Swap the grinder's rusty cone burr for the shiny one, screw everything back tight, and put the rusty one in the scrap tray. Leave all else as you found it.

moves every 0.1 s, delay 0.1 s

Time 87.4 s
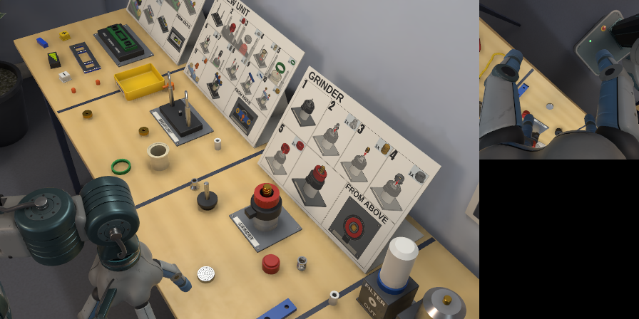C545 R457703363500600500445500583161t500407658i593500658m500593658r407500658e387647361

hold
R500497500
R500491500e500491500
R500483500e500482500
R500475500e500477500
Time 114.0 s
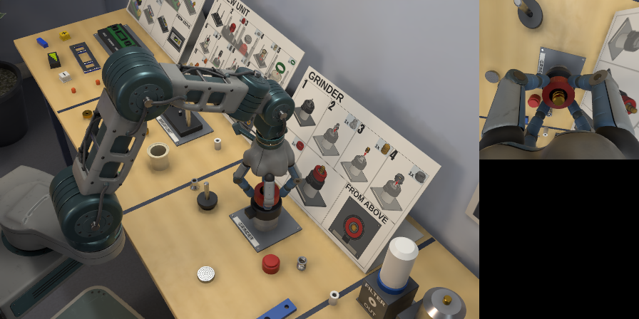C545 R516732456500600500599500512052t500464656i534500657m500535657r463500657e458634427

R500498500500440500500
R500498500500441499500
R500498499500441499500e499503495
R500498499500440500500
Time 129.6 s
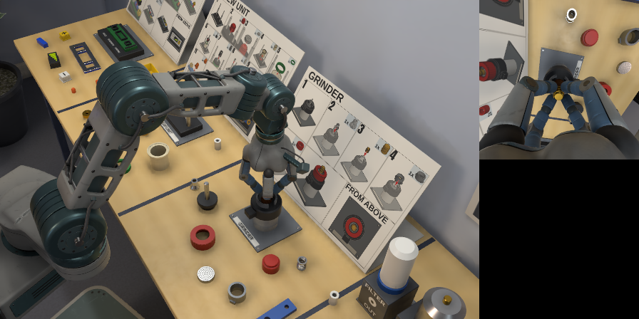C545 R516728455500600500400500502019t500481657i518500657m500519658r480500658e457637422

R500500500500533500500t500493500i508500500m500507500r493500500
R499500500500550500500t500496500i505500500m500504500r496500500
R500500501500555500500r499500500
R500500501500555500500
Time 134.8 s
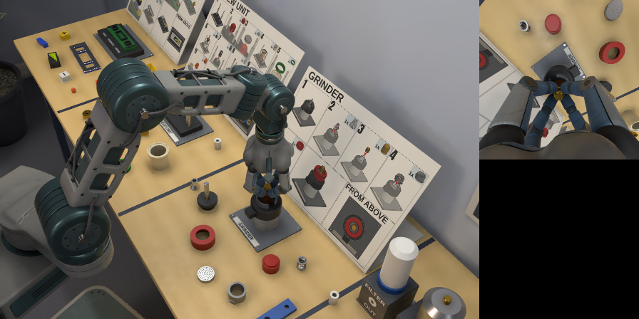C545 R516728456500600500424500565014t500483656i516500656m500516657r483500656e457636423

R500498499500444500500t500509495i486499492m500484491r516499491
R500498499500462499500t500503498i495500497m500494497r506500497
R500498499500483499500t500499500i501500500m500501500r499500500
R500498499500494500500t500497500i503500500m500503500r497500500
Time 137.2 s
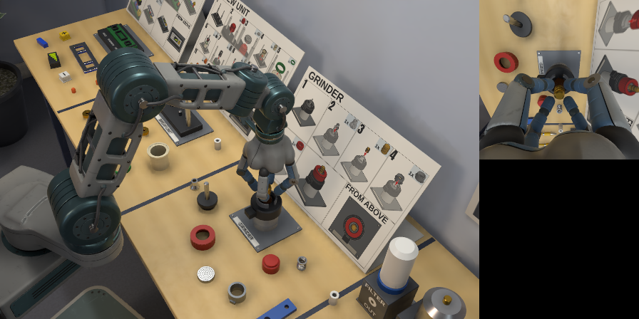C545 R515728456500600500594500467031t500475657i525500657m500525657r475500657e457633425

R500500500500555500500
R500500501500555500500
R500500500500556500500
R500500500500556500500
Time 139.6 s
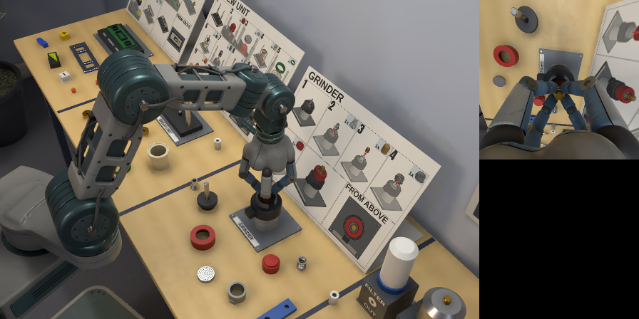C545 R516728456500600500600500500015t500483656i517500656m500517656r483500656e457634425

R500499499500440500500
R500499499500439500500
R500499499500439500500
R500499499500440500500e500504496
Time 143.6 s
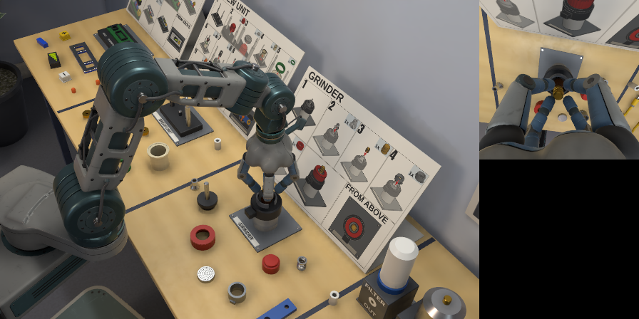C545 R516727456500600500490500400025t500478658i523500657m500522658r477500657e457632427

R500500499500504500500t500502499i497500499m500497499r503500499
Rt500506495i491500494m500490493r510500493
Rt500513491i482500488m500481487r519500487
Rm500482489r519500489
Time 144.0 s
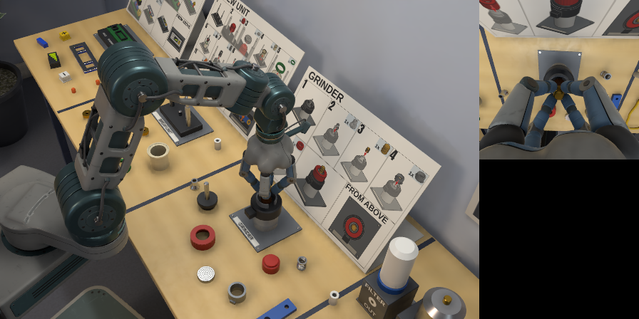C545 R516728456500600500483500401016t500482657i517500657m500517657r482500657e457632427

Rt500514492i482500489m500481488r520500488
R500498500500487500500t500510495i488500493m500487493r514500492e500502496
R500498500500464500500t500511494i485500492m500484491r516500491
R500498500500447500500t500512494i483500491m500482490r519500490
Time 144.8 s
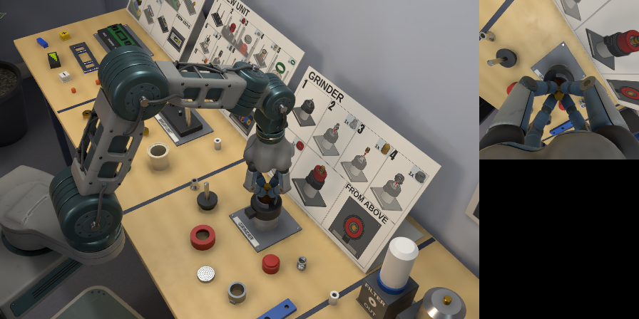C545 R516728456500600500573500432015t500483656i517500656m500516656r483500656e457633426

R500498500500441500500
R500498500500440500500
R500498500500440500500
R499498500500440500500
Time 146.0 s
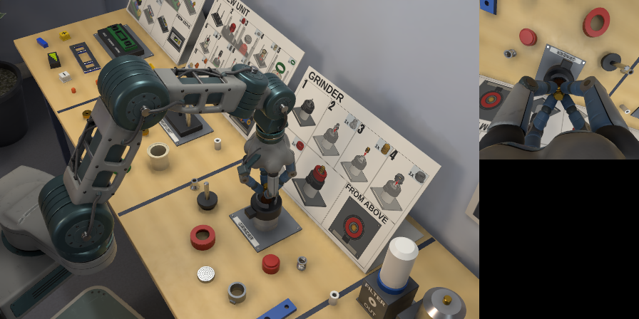C545 R516728456500600500471500596015t500483656i517500656m500516656r483500656e457636423

R500497500500441500500
R500497500499441500500e499505497
R500498500500440500500
R500500499500453500500
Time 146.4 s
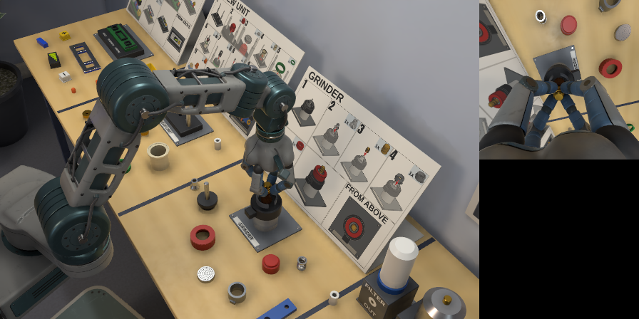C545 R516727456500600500408500540015t500483656i517500656m500516656r483500656e457636423

R500500500500477500500
R499498500
Rt500511495i484499491m499483491r518499490
R500499500500500500500t500509496i488499493m499487493r514499492
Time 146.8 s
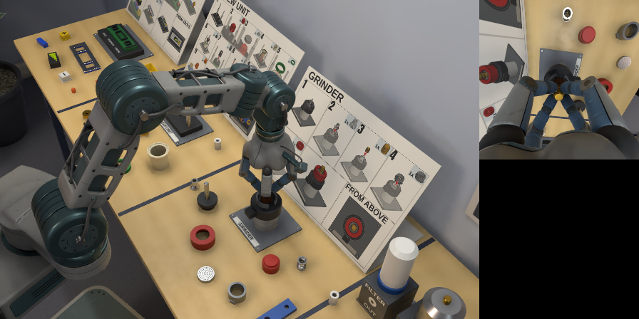C545 R516726456500600500400500509015t500483656i517500656m500516656r483500656e456637422

Ri488499493m499487493r514499492
Ri487499493m499487493r514499492
Ri487499494m499487493r514499493
Ri487499494m499487493r514499493
R500498500i487499494m499487493r514499493
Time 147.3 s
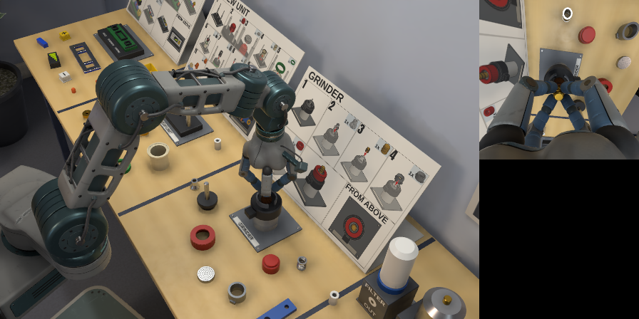C545 R516726456500600500400500509015t500482656i517500656m500517656r483500656e456637422

R500489499i487498494m499486493r514498493
R499481498i487498493m499486493r514498492
R495479491500501500500i487498493m499486493r514498493
R489484483500502500500i487498493m499486493r514498493
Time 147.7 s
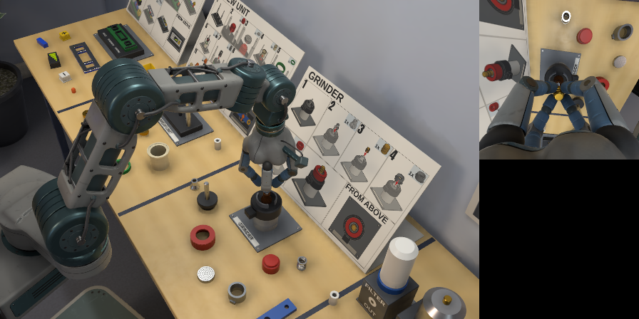C545 R515721455500600500400500509015t500482656i517500656m500517656r483500656e455636421

R481494471500503500500i487498494m499486493r514498493
R475505461500504500500i487498494m499486493r514498493
R473519458500505500500i487498494m499486493r514498493
R474531459500506501500t500511495i485498492m499484492r517498491
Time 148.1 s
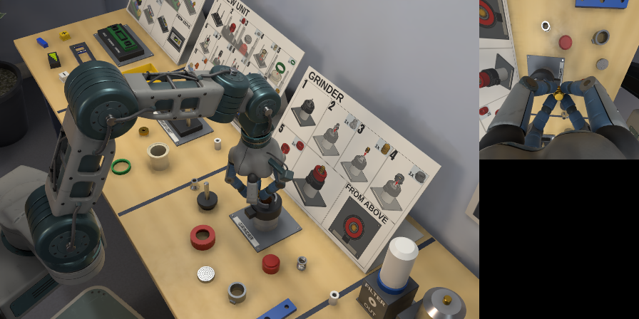C545 R507720442501600500401501514015t500482656i517500656m500517656r482500656e447631413

R477541466500506501500t500510495i486498492m499485492r516498492
R481547472500506500500t500511495i484498491m499483491r518498491
R487549481500505500500t500513493i482498489m499481489r520498488
R491547487500504500500t500514493i481498489m499480489r521498488e514513500
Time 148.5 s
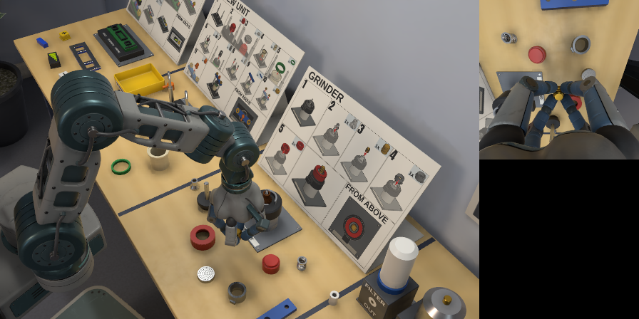C545 R498738428500600500403500523015t500483656i517500656m500517656r483500656e442631407

R496539494i481498489m499480488r521498488
R498530497i481498489m499480488r521498488
R500520500i481498489m499480488r521498488
R500513500i481498489m498480489r521498488
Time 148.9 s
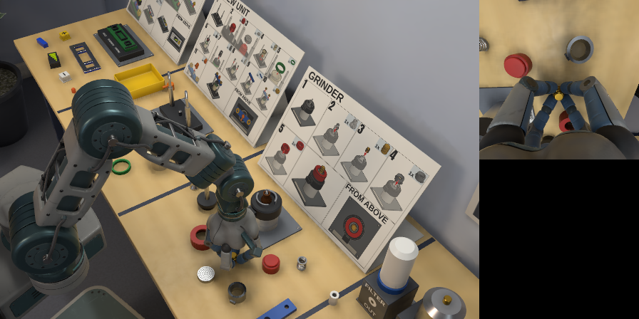C545 R496754426500600500403500525015t500483656i517500656m500516656r483500656e449636408

R500505499500501500500i481498489m498480489r521498488
Rt500509496i488498494m498487494r514498493
Ri487498493m498486493r515498492
Ri488498493m498487493r514498492
Ri487498493m498487493r514498492
R500500500500499499500t500505498i493499497m499493497r507499497
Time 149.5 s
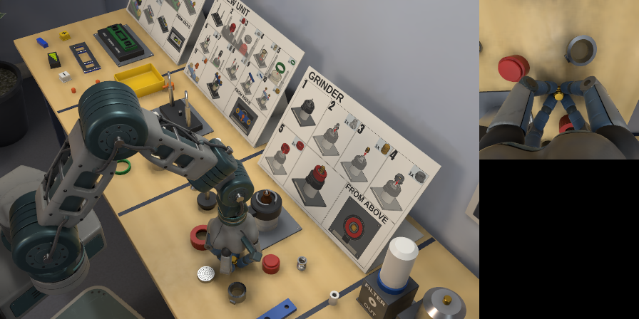C545 R497756425500600500403500526015t500482657i517500656m500517656r483500656e451638408

R500500500500498500500t500501500i500500501m500500501r500500501
R500500500500497500500t500498500i502500500m500502500r498500500
R500500501500496500500t500496500i504500500m500504500r496500500
R500493500500497500500t500496499i504500499m500504499r496500499
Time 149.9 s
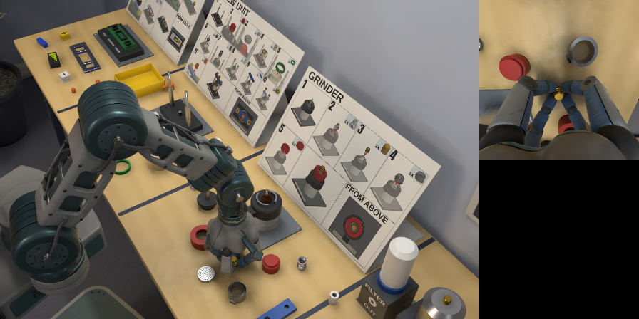C545 R497756425500600500403500523019t500481657i519500657m500519657r481500657e451638408

R500482501t500497500
R501470501t500498500i503500500m500503500r498500500
R502461503t500498501i503500501m500503501r498500501
R506453509t500497501i503500501m500503501r497500501
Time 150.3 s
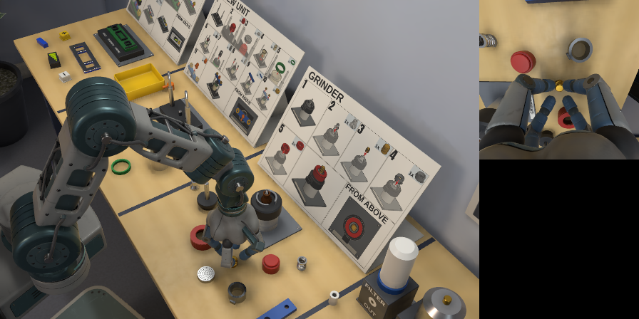C545 R497747426500600500402500521027t500477657i523500656m500523657r477500656e447635407

R512447518500501500500m500503501
R518448529499502500500t500498500i502500500
R524454539499503501500
R528466545i501500500m500501500r499500500
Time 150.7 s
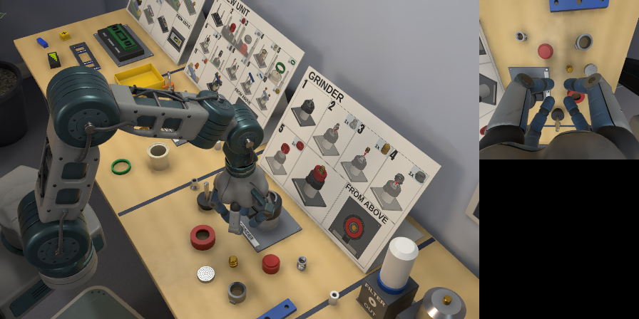C545 R502726435501600500403501523032t500474657i525500657m500525657r475500657e441630408

R530479547500502501500i501500501e528511526
R526494541t500499500m500501500r499500500
R519509531500501500500
R512520519t500502499i497500499m500496499r503500499
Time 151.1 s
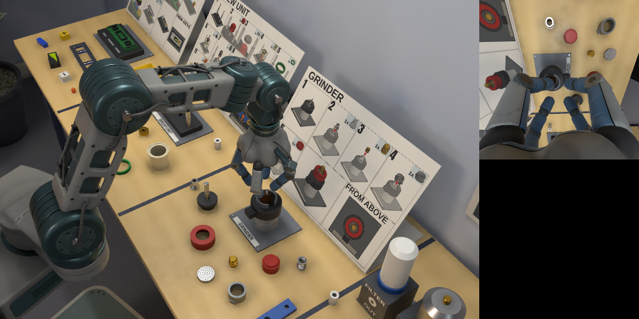C545 R513719452500600500403500525034t500473657i527500658m500526658r474500657e451633418

R506525508t500505498i492500497m500492497r508500497
R501525501t500501500i498500499m500498499r501500500
R500524500t500502499i495500498m500496498r504500498
R500518500t500507502i493500502m500493502r507500502
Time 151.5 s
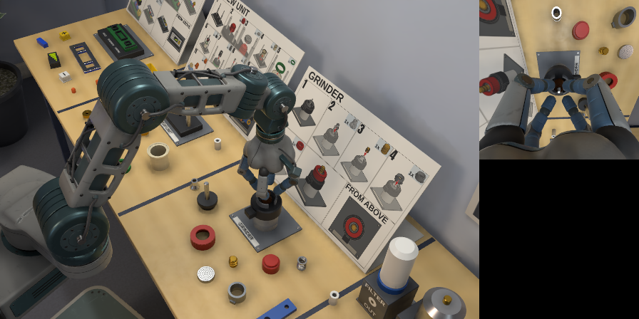C545 R516729455500600500403500526027t500476656i522500656m500522656r478500656e457637423

R500509500t500509501i492500501m500492501r509500501
R500502500t500510501i492500502m500492502r508500502
Rt500500499i499500499m500499499r500500499
R500501501t500501497i495500495m500495495r505500495
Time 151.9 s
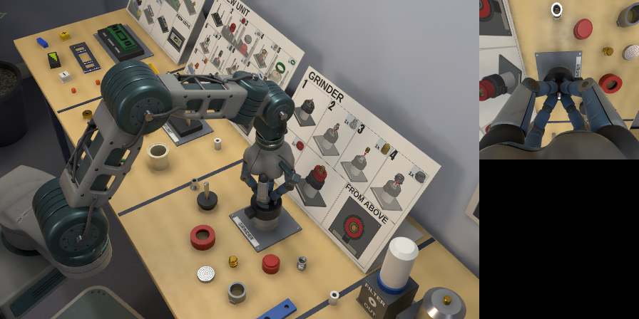C545 R516732456500600500403500526013t500484658i516500658m500516658r484500658e458638423

Rt500505495i489500492m500489492r510500492
Rt500502498i494500496m500494496r506500496
R500497500
R500488500
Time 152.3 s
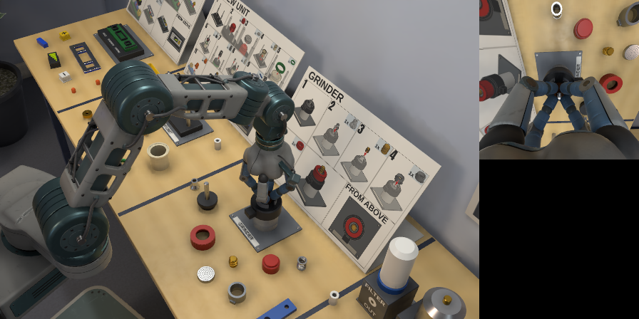C545 R516732456500600500403500526013t500484656i516500656m500515656r484500656e458638423

R500478500r505500498
R500471500
R499469501t500502499i494500497
R496472506t500503498i493500496m500493496r507500496
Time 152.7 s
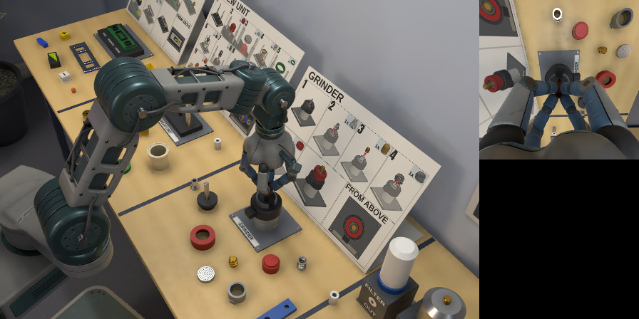C545 R516723456500600500403500526013t500483656i516500656m500515656r484500656e456636422

R491478514t500502499i494500497m500495497r506500497
R483490527500499500500i495500498m500495498r505500498
R476503538
R473518543500498500500e497503519
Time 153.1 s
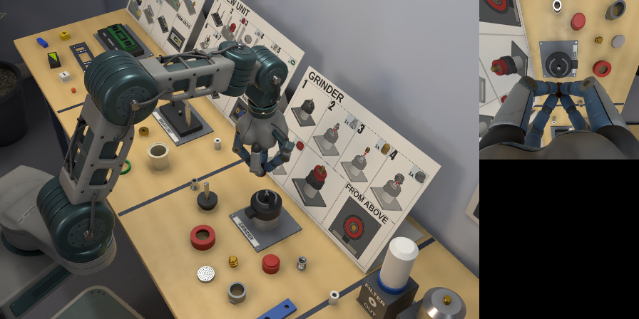C545 R511716464501600500403501525013t500483655i516500656m500516656r484500656e453633424

R473530543500498501500i494500497m500494497r506500497e501508521
R475540538500498501500t500503499i492500496m500493496r507500496
R479547532500498500500t500504498i491500495m500492495r508500495
R486550523500498500500m500491496r509500496
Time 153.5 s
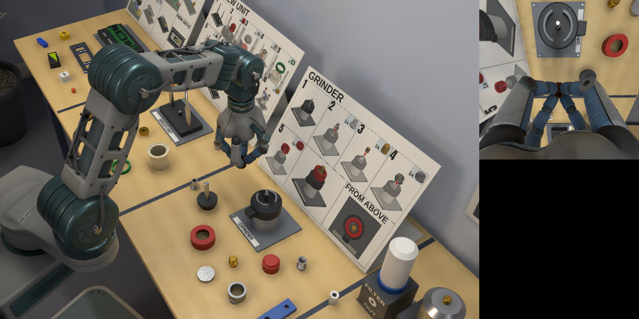C545 R500730481500600500403500522013t500484656i515500656m500515655r484500656e452635433

R491549514501498500500i491500495m500492496
R496542506
R499532502
R500522500
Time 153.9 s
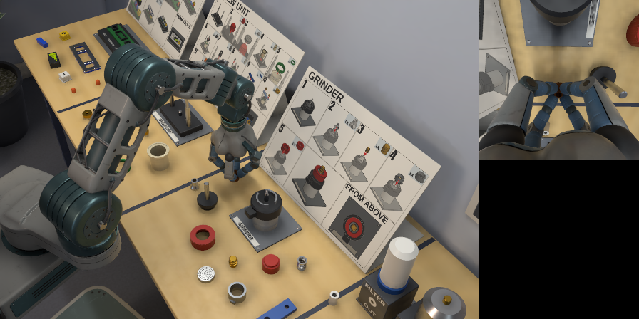C545 R496749486500600500402500520012t500484655i515500655m500515655r484500656e457641442

R500513499
R500506499
Rt500501500i495500498m500496498r505500497
R500500501
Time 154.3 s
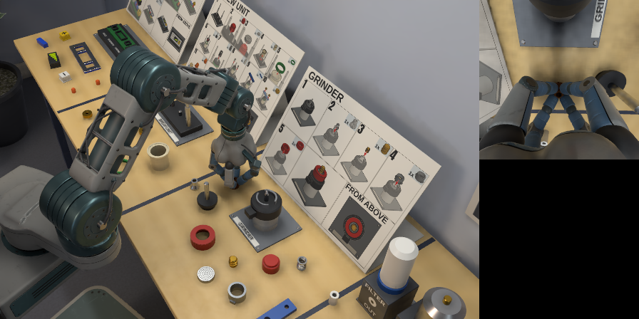C545 R496754486500600500402500521012t500484655i515500655m500515655r484500656e458644444

hold
hold
R500499499t500501500i497500499m500498499r503500499
Rt500500499i499500500m500499500r500500501
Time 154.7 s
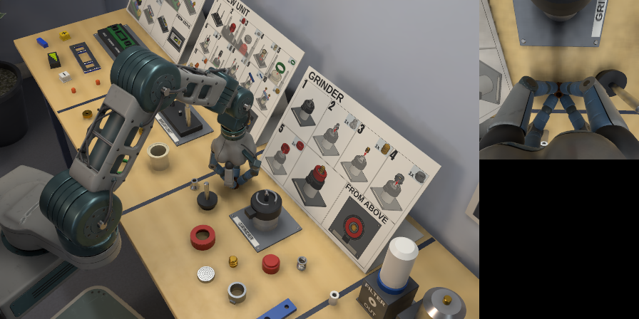C545 R496754486500600500402500520013t500483656i516500656m500515656r484500656e458644444

R500499500t500498500i502500500m500502500r498500500
R500497500t500496500i504500500m500504500r496500500
R500488500t500496500i504500499m500504499r496500499
R499478500t500498500i503500500m500503500r497500500
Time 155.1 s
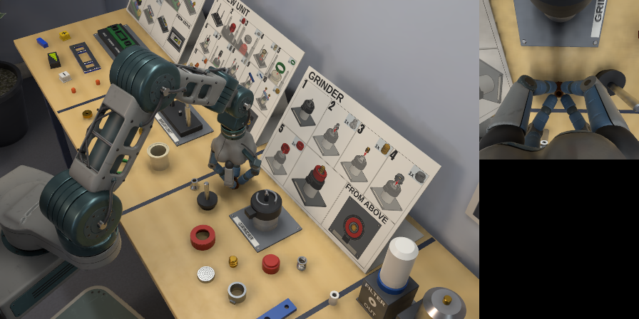C545 R496753486500600500402500520019t500480656i519500656m500518656r481500656e458644444

R495467500t500496501i506500501m500505501r495500501e488490488
R488461500t500495501i506500501m500506501r494500501
R477463498t500495501i506500501m500506501r495500501
R467472498t500496501i504500501m500505501r496500501
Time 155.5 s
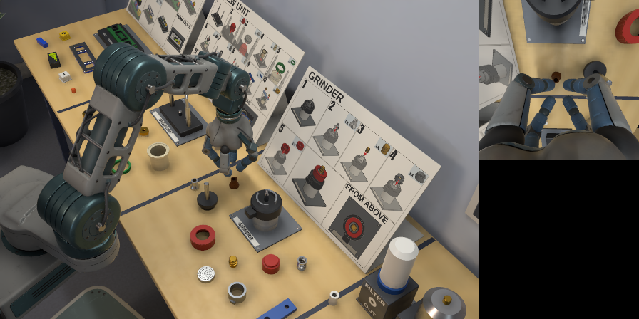C545 R493738486501600501402500521030t500475657i525500657m500524656r475500657e453639439

R461487498
R459502498t500498500i502500500r497500500
R466517498m500502500r498500500
R475527499t500499500
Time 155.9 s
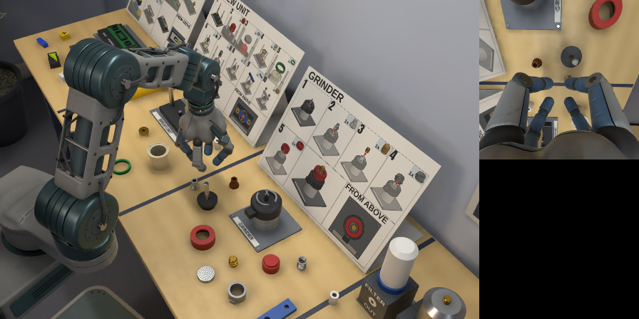C545 R477735485501600501402501521037t500472657i528500657m500528657r472500657e443633433

R486527499m500501500
R494521500
R498512500500500500500
hold
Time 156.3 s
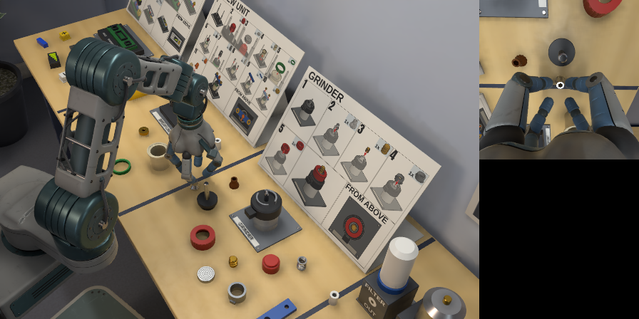C545 R471745485500600500402500520039t500471657i528500657m500529657r471500657e443634436

hold
hold
R499508500t500501500i498500500m500499500r502500500
R498516500t500504499i494500498m500494498r507500498
R498519500t500505500i496500500m500496500r504500500
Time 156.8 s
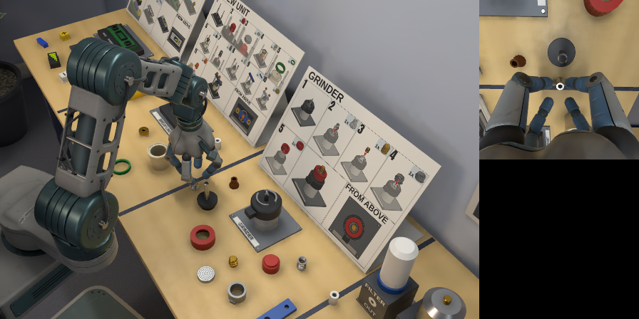C545 R471747485500600500402500521038t500471657i528500657m500529657r472500657e443635437

R500516500t500510501i491500501m500491501r509500501
R500511500t500511500i491500501m500491501r509500501
Rt500511500i489500501m500489501r511500501
R500501500t500506500i495500500m500495500r506500500
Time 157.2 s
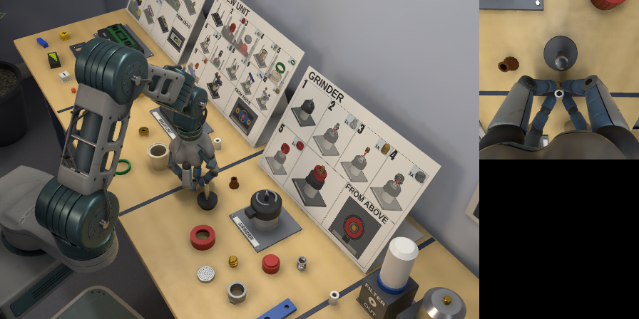C545 R471753485500600500402500521020t500481658i519500658m500520657r480500658e445637441

Rt500501499i498500499m500499499r502500499
Rt500504497i493500496m500494496r506500496
Rt500507495i488500493m500488493r511500493
Rt500509495i486500492m500486492r514500492
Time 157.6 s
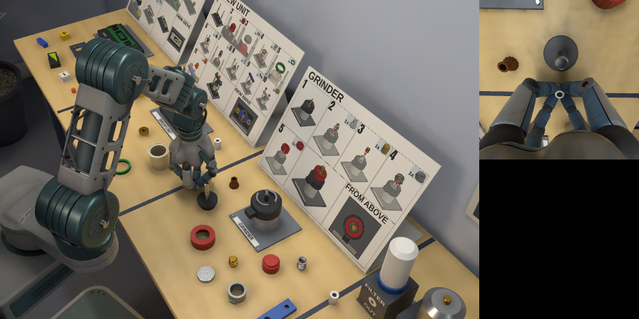C545 R471754485500600500402500521013t500485657i516500658m500517658r484500658e445637441

R500494500m500486493
R501483500
R504470498
R509457494
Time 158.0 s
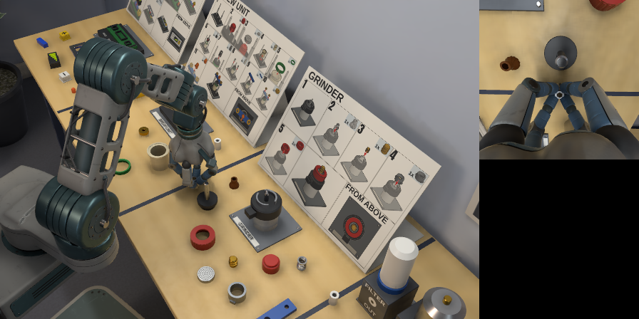C545 R471751485500600500402500521011t500486657i515500657m500516657r485500657e445636439

R518451488500501500500
R526452483
R534457478
R541462474499501501500e504499482
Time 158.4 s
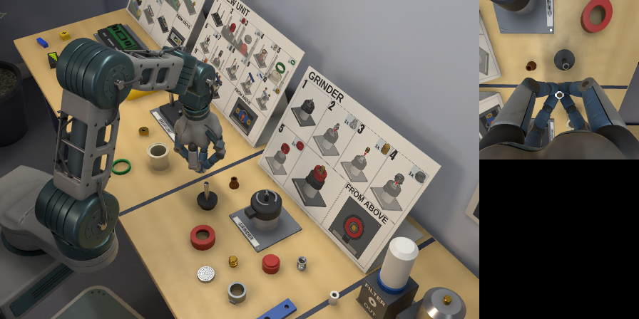C545 R478732480501600501402501521011t500486657i515500657m500516657r485500657e441630429

R545469471e509502487
R547475469e513504490
R547482469500501500500
R547489468
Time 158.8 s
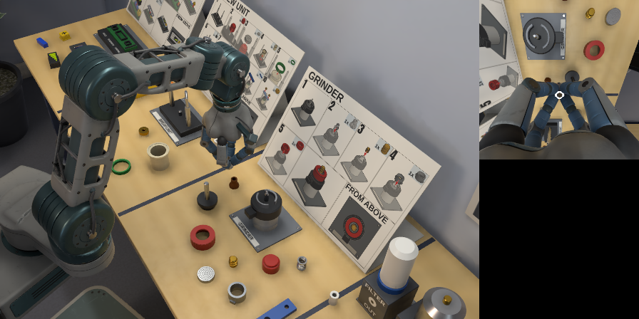C545 R496718469500600500402500522011t500486657i515500657m500516657r485500657e445631423

R542498472
R533507480
R521513488
R510516494
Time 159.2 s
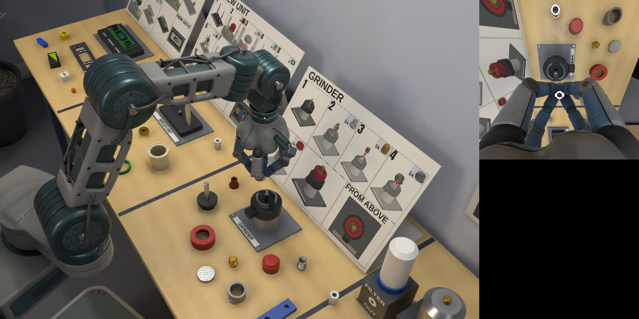C545 R513716457499600501403499523011t500486657i515500657m500516657r485500657e453634421

R503514497
hold
hold
hold
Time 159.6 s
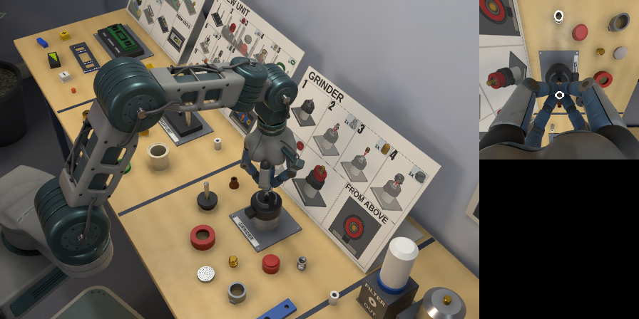C545 R516722455500600500403499523011t500486657i515500657m500516657r485500657e456635422

R500500501
hold
R501502501
R500504501
R500505500
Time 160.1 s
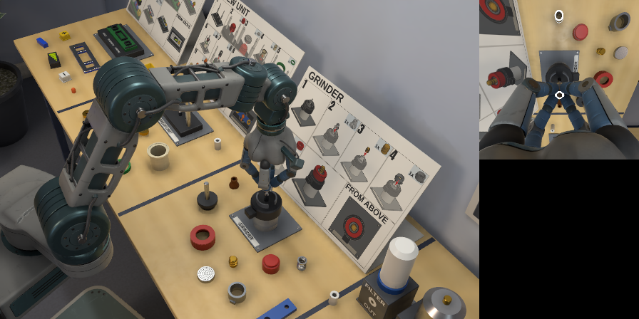C545 R516722456500600500403500523011t500486657i515500657m500516657r485500657e456635422

R500506500
R500506499
R500506500
R500505500
